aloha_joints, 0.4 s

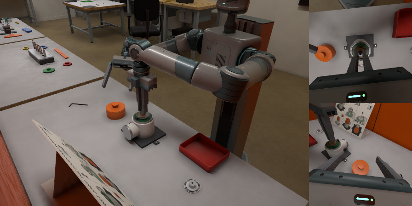R joints 63 38 -45 119 -120 71 23, 681 -81 158, 60 58 -55, 69 -72 0, 128. L joints 100 26 -84 88 -82 100 -104, 649 123 133, 0 0 -100, -24 97 0, 16. Torso joints 606. Base. Camera 1019 852 665, -43 -73 -52, -86 51 0
[1.740, 0.462, -1.474, 1.531, -1.427, 1.745, -1.816, 0.12, 1.103, 0.668, -0.793, 2.075, -2.100, 1.238, 0.403, 1.00, 0.606, 0.000, 0.000, 0.000]

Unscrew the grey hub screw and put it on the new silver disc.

[1.713, 0.460, -1.433, 1.530, -1.450, 1.776, -2.854, 0.12, 1.103, 0.668, -0.793, 2.075, -2.099, 1.238, 0.404, 1.00, 0.606, 0.000, 0.000, 0.000]
